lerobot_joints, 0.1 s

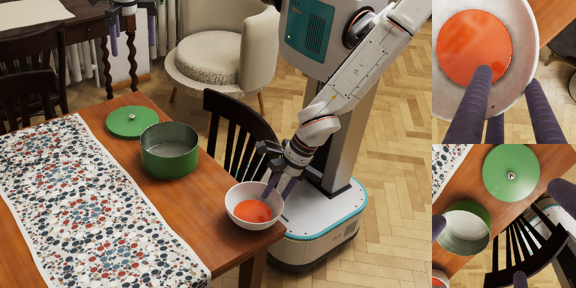R joints 145 -3 11 67 24 -93 39, 695 -145 304, 0 0 -100, 0 -100 0, 116. L joints 155 32 -8 117 -19 -22 -28, 568 366 63, 30 -17 -94, -51 -86 -1, 39. Torso joints 630. Camera 1237 976 937, -48 -61 -63, -81 59 4
{"right_j1.pos": 144.8, "right_j2.pos": -2.7, "right_j3.pos": 10.5, "right_j4.pos": 67.3, "right_j5.pos": 23.6, "right_j6.pos": -92.6, "right_j7.pos": 38.7, "right_grip.pos": 100, "left_j1.pos": 154.5, "left_j2.pos": 31.6, "left_j3.pos": -8.2, "left_j4.pos": 117.1, "left_j5.pos": -19.0, "left_j6.pos": -22.3, "left_j7.pos": -28.3, "left_grip.pos": 34, "t1.pos": 630.0}

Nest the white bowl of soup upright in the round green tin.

{"right_j1.pos": 144.8, "right_j2.pos": -2.7, "right_j3.pos": 10.6, "right_j4.pos": 67.2, "right_j5.pos": 23.6, "right_j6.pos": -92.7, "right_j7.pos": 38.7, "right_grip.pos": 100, "left_j1.pos": 154.6, "left_j2.pos": 31.8, "left_j3.pos": -8.3, "left_j4.pos": 117.3, "left_j5.pos": -19.0, "left_j6.pos": -22.2, "left_j7.pos": -28.4, "left_grip.pos": 14, "t1.pos": 630.0}
